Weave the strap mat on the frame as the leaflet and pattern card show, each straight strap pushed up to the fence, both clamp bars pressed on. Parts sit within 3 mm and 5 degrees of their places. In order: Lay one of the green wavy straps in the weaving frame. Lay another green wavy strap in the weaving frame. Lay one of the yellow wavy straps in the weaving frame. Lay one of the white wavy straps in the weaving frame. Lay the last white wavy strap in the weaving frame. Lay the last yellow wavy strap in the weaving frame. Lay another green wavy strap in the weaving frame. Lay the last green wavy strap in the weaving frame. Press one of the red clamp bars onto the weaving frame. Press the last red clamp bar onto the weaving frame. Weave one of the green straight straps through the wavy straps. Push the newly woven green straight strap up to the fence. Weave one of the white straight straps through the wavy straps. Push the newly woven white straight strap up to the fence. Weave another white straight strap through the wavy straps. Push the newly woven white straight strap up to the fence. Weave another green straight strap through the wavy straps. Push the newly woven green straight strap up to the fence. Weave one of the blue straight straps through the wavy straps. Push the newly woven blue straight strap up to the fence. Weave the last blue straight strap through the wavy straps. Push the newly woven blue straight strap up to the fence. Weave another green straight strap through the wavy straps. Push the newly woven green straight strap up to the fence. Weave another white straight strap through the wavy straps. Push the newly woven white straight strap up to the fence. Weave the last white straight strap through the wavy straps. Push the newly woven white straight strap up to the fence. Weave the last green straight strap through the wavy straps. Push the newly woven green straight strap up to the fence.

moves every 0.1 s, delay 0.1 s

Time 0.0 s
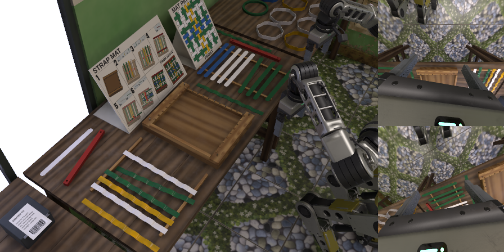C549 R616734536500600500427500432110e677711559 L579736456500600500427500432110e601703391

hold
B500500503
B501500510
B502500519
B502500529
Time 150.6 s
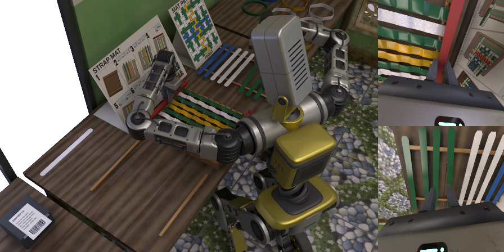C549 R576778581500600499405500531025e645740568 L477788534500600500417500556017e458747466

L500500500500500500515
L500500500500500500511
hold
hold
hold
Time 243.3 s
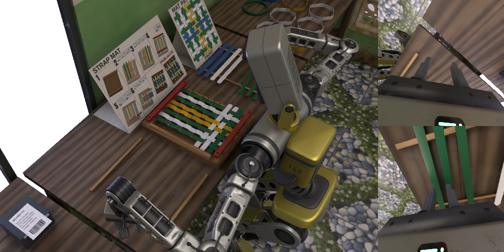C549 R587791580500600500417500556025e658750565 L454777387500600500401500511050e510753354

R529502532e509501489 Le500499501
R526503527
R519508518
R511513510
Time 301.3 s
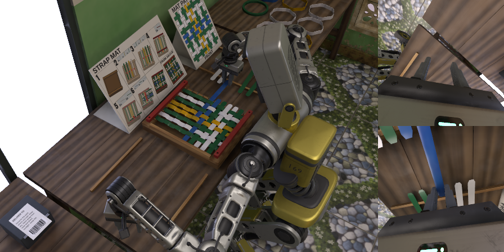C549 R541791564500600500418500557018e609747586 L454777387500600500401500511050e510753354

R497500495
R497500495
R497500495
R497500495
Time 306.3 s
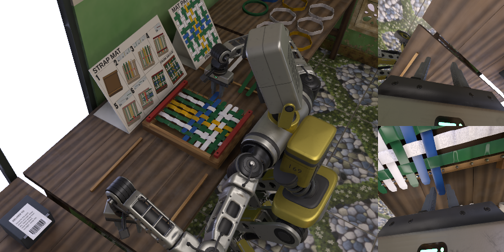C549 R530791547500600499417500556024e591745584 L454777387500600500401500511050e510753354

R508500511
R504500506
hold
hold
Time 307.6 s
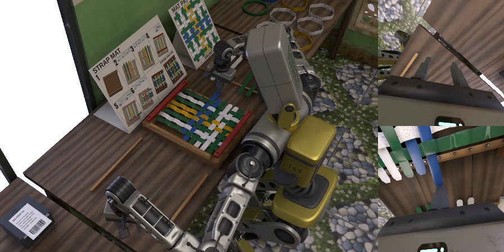C549 R532791551500600500417500556000e595746585 L454777387500600500401500511050e510753354

R497499496
R496500496
R496500496
R497500496
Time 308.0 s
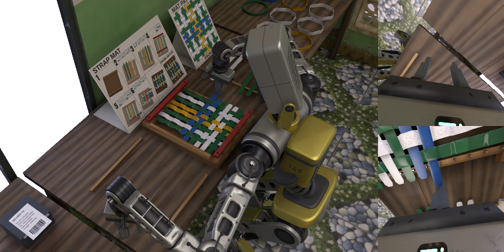C549 R530791550500600500417500556000e593745585 L454777387500600500401500511050e510753354

R497500495
R496500495
R496500495
R497501495
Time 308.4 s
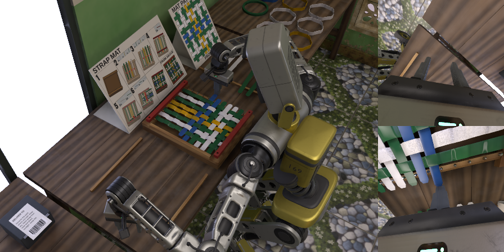C549 R529791547500600500417500556000e591745584 L454777387500600500401500511050e510753354

R497501495
R497501496
R497500496
R499500496
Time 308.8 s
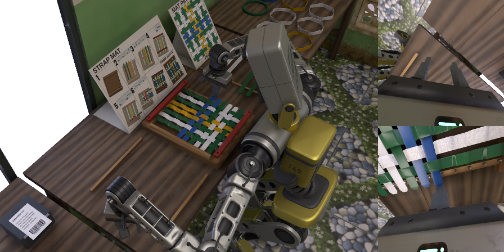C549 R527791546500600500417500556000e588745584 L454777387500600500401500511050e510753354

R499500497
R499500498
R499500498
R499500498
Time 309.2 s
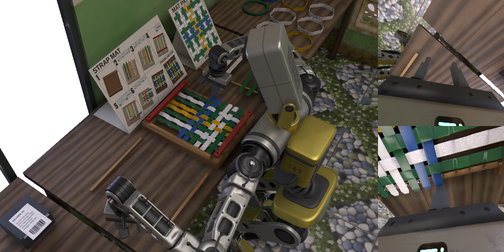C549 R527791544500600500417500556000e587745584 L454777387500600500401500511050e510753354

R500500500
hold
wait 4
R504499506
R510499513500500500525
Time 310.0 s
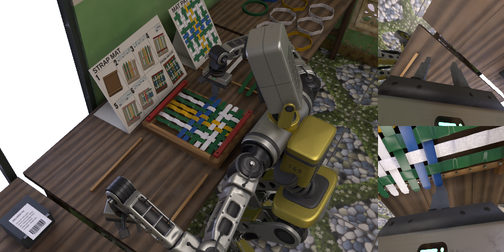C549 R527791545500600500417500556000e587745584 L454777387500600500401500511050e510753354

R516498520
R521498524
R528498526
R534499527
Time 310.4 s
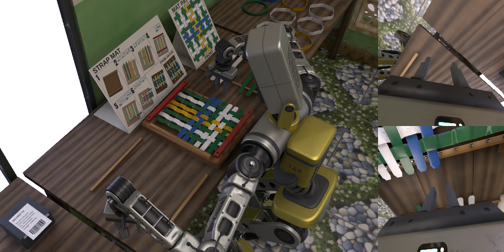C549 R533790552500600500417500556025e597746585 L454777387500600500401500511050e510753354

R537499529
R538500530
R537502528
R536503527
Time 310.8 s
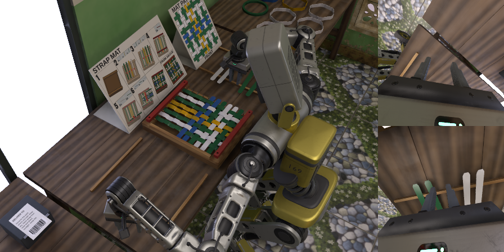C549 R549790565499600500417499556025e618747585 L454777387500600500401500511050e510753354

R534503528
R533502530
R534501529
R536500528
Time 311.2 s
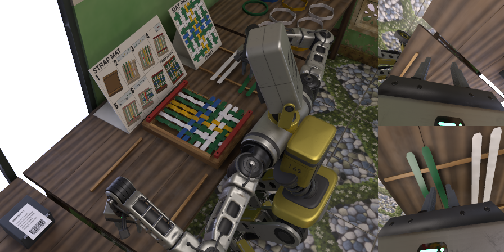C549 R564791577499600500417500556025e636748580 L454777387500600500401500511050e510753354

R537500528
R537500529
R538500530
R538500529
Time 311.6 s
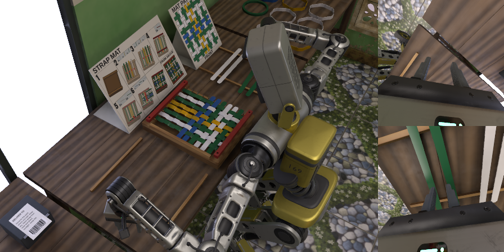C549 R580791590499600500417500556025e649748572 L454777387500600500401500511050e510753354

R533501525e516502488
R527503520e510504491
R519508515
R511512509
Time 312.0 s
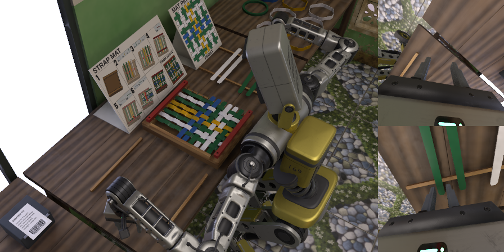C549 R594792601499600500417500556025e657749566 L454777387500600500401500511050e510754354

R505509505
hold
R500500500
hold
hold
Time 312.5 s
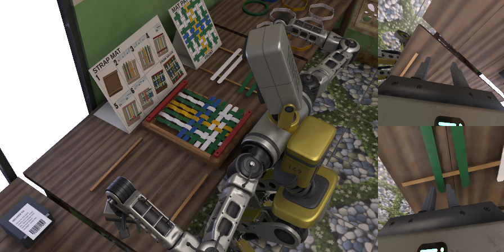C549 R597795604500600500417500556025e658749565 L454777387500600500401500511050e510754354

hold
R500500500499500500500
hold
hold
R500502500
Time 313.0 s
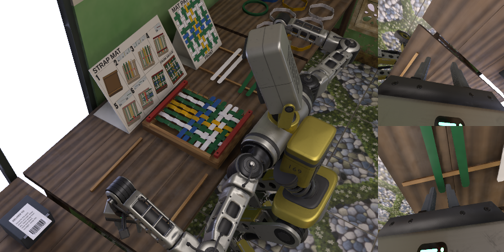C549 R597795604500600499417500556025e658749565 L454777387500600500401500511050e510754354

R499504500
R499505500
R500506500
R500506500
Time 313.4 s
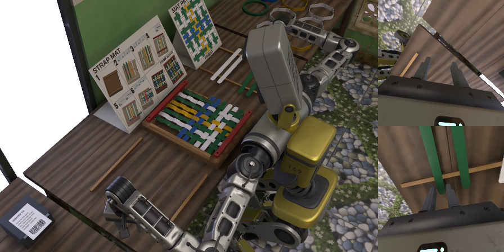C549 R597797604500600499417500556025e658749565 L454777387500600500401500511050e510754354

R500505500
R500504499
R500503499
hold
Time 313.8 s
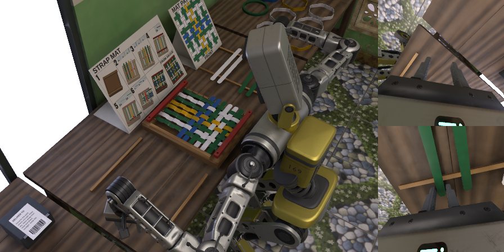C549 R597799603500600499417500556025e658749565 L454777387500600500401500511050e510754354

hold
hold
R500500500500500500489
hold
hold
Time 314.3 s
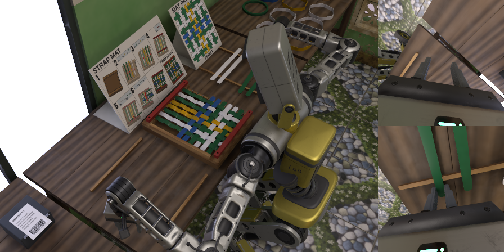C549 R597799603500600499417500556018e658749565 L454777387500600500401500511050e510754354

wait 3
R500493500
R499486500
R493482500
R485483500
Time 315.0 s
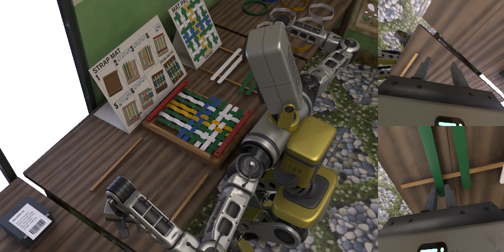C549 R597796603500600499417500556018e658748565 L454777387500600500401500511050e510754354

R474488500
R466494500
R463497502
R463497503
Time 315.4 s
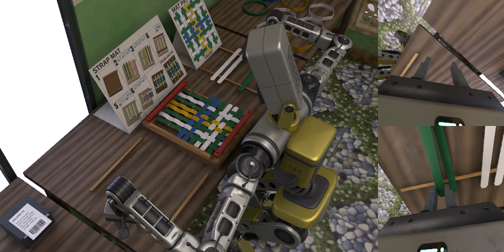C549 R587791603500600499417500556018e650749572 L454777387500600500401500511050e510754354

R462498504e469497518
R461498503e468497516
R461499499e468497514 Le501498499
R463499495
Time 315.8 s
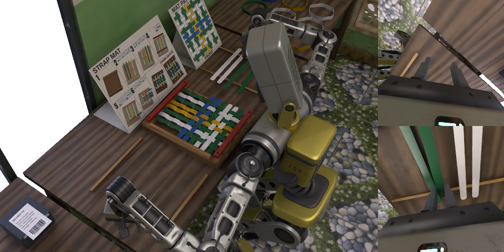C549 R570790605500600499417501556018e637748580 L454777387500600500401500511050e510753354

R471498488
R480500482
R486501483
R489501487
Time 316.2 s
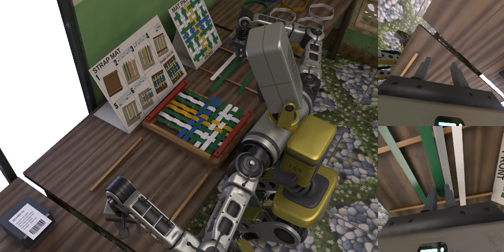C549 R557790600500600499417500556018e626748583 L454777387500600500401500511050e510753354

R494501493
hold
R500500500
hold
hold
